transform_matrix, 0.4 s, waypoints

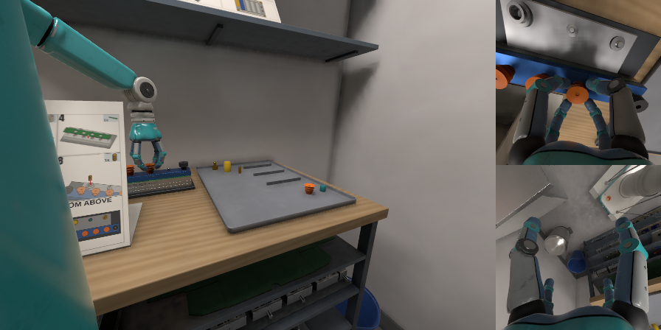R 448 -180 1044, 0 0 -100, 0 100 0, 126, tips 0 -73 123, 72 0 123, 0 72 123, -72 0 123. L 263 690 968, -1 -3 -100, 73 68 -3, 35, tips 0 24 123, 25 0 123, 0 -24 122, -23 0 122. Base. Head 50 15. Camera 136 71 1117, 62 74 -26, 77 -64 0
right matrix: -1.000 0.000 -0.002 0.448 0.000 1.000 0.001 -0.180 0.002 0.001 -1.000 1.044; gripper: 0.126; thumb: 0.000 -0.073 0.123; index: 0.072 0.000 0.123; middle: 0.000 0.072 0.123; ring: -0.072 0.000 0.123
left matrix: -0.682 0.732 -0.008 0.263 0.731 0.681 -0.034 0.690 -0.019 -0.029 -0.999 0.968; gripper: 0.035; thumb: 0.000 0.024 0.123; index: 0.025 0.000 0.123; middle: 0.000 -0.024 0.122; ring: -0.023 0.000 0.122
base: 0.000 0.000 0.000
head: 0.871 0.262

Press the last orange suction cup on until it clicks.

right matrix: -1.000 0.001 -0.001 0.448 0.001 1.000 0.001 -0.180 0.001 0.001 -1.000 1.044
left matrix: -0.681 0.732 -0.008 0.263 0.732 0.681 -0.033 0.690 -0.019 -0.028 -0.999 0.981; gripper: 0.041; thumb: 0.000 0.027 0.123; index: 0.027 0.000 0.123; middle: 0.000 -0.027 0.123; ring: -0.026 0.000 0.122
